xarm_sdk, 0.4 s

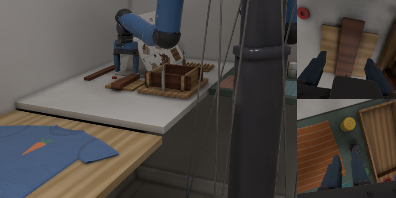R 346 -286 153, 28 -7 -96, 60 -77 23, 22. L 442 290 69, -1 -1 -100, -72 -70 1, 80. Base. Camera -1214 757 506, 90 -31 -32, -33 -94 -1
right.set_servo_cartesian([346.0, -285.6, 153.3, 166.3, -10.1, 40.3])
right.set_gripper_position(202)
left.set_servo_cartesian([441.9, 290.2, 69.2, 179.4, 0.1, -45.8])
left.set_gripper_position(723)
base.move(0.0, 0.0, 0.0)

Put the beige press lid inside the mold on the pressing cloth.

right.set_servo_cartesian([346.2, -285.9, 153.2, 166.3, -10.1, 40.3])
left.set_servo_cartesian([441.4, 292.3, 64.6, 179.8, 0.3, -45.7])
base.move(0.1, 0.0, 0.0)
